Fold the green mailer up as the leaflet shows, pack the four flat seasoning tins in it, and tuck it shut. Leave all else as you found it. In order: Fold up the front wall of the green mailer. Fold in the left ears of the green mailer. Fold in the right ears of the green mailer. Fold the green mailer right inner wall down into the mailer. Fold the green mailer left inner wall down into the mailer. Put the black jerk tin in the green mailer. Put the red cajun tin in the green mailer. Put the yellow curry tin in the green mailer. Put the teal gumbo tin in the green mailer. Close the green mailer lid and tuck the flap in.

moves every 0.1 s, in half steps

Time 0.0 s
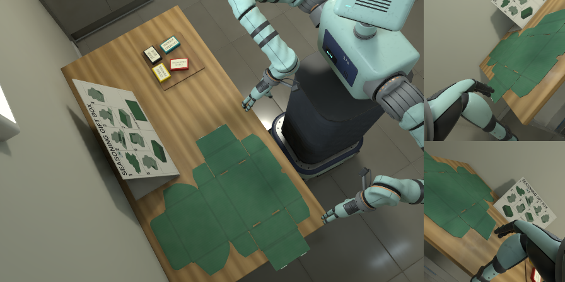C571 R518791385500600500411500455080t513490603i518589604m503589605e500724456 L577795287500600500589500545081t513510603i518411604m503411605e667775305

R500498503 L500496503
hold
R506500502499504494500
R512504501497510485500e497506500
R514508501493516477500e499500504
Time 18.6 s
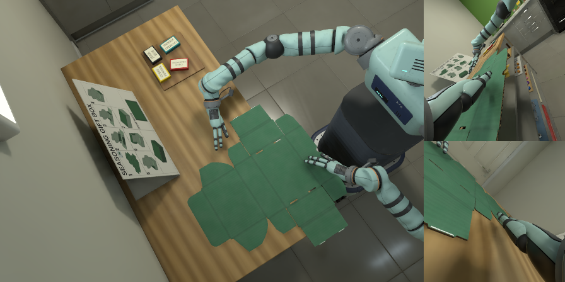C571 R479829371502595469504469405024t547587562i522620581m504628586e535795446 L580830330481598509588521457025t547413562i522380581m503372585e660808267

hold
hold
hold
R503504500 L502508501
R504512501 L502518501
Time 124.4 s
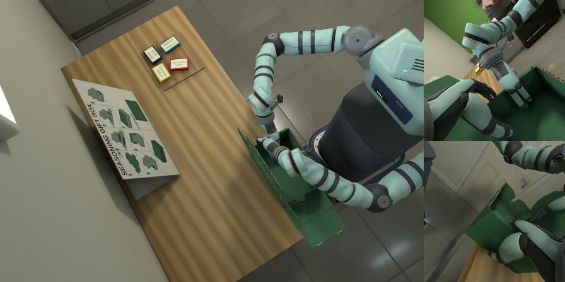C571 R530822359497600498535500406008t511538602i518557605m503560604e536797449 L525803343494600507563509423062t513498605i517424605m503424605e605785296

L501514498
L502512497
L502516497
L502522497
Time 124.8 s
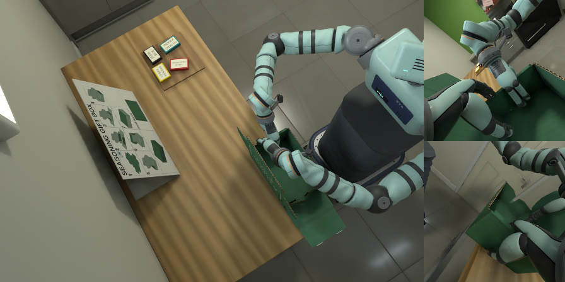C571 R530822359497600498535500406008t511538602i518557605m503560604e536797449 L526805343493599508563511423063t513498605i517421605m503424605e606787296

L502524497i501503501
L500522497i501507502
L500520497
Li500513502
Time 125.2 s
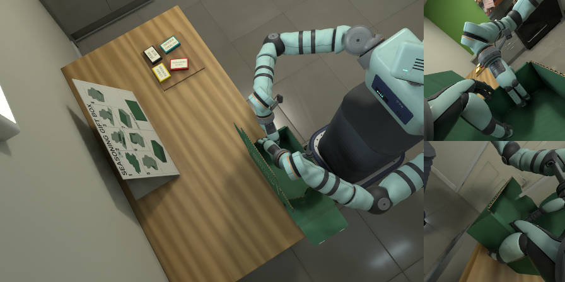C571 R530823360497600499535500406008t511538602i518557604m503560604e536798449 L526806343492599510563513423067t513498605i518413603m503424605e606789295

Li500516503
Rt501507498m500499500 L501514496t500504500i500515503m500496500
Rt501513495i500494499m501497500 L501500496t500506500i500513504m500493500
Rt502516493i500492498m501496499 L501484496
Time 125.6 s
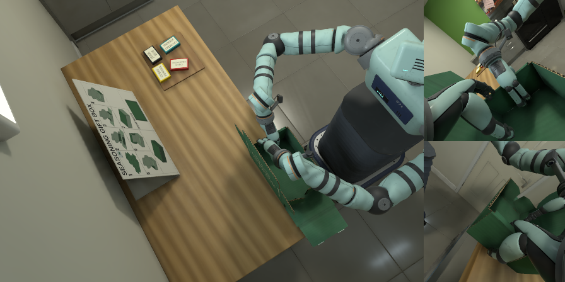C571 R530823359497600499535500406007t511539602i518557604m503559604e536798449 L526806343492599510563512423070t513501605i518417605m503421605e606788295

L510466490497496498500
Rt502516492m500496499 L525452479499490502500i499505501
R504500501500496500500 L543446462502480504500i500494499
R503498502500494500500 L556444448507474508500i500492498
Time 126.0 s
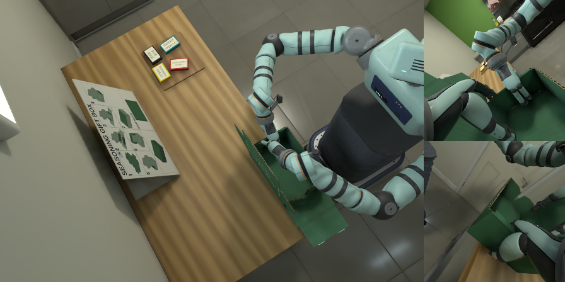C571 R529823359497600499537500407005t511540602i518556604m504559604e536798449 L530797338490599508569513429071t513504604i518425607m503417605e610784289

R503498502500492500500i500492498 L563446440509470507500i500493498
R505496504498492499500 L560452443508472506500i500496499
L539470467505484504500
R503498502500498500500 L516488490
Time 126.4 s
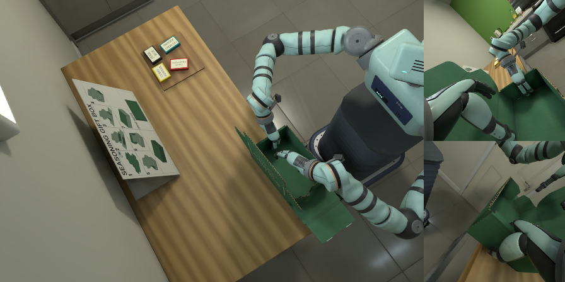C571 R530823360498600498541500409005t510540602i519556604m504559604e536798449 L541788327483598511580520444075t513504604i518417605m503417605e623781276

R500498503 L503498500
hold
hold
hold
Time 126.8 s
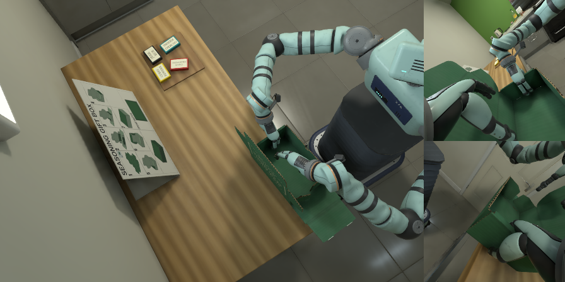C571 R530823360497600499541500409005t510540602i519556605m504559604e536798449 L541788327484598511580520444075t513504604i518417606m503417605e623781276

Rt502508496i500496499m500498499 L540496475503498505500
Rt499500500i500499500m500499500 L577494451507496511500
Rt500499500i500501500m500501500 L591492442510498513500
R504496498t500499500i500502500m500502500 L590492441510498513500
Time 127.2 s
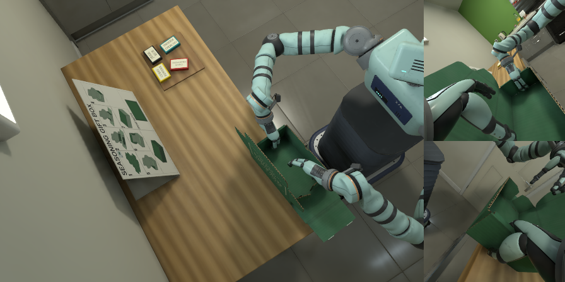C571 R530823360497600499541500409008t510537603i519556605m504559605e536798449 L553787318476596515580528447075t513504604i518417606m503417605e638785268

R502486497498494499500t500499499i500503500m500503500 L585492440509498512500
R502474497497490498500t501499499i500503500m500503500 L584494442509498512500
R504458495496494499500t501488500i500506500m500506500 L586502443509498512500
R508444493t502483502i499504501m500504501 L587510444507498511500e612528497
